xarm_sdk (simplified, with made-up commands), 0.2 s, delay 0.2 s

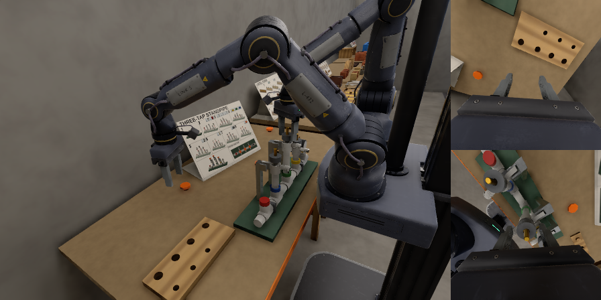R 305 43 264, 1 1 -100, 87 -49 0, 56. L 522 419 241, 0 0 -100, -30 95 -1, 56. Base. Camera 19 824 628, 53 -72 -45, -83 -55 -9
right.set_servo_cartesian([304.7, 42.7, 264.2, 179.8, -0.6, 60.5])
right.set_gripper_position(436)
left.set_servo_cartesian([522.2, 418.5, 241.2, -179.7, 0.1, -162.5])
left.set_gripper_position(435)
base.move(0.0, 0.0, 0.0)

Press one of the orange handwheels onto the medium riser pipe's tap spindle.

right.set_servo_cartesian([304.8, 41.9, 266.5, 179.8, -0.6, 60.5])
left.set_servo_cartesian([522.3, 418.3, 241.3, -179.7, 0.1, -162.5])
base.move(-0.1, 0.0, 0.0)
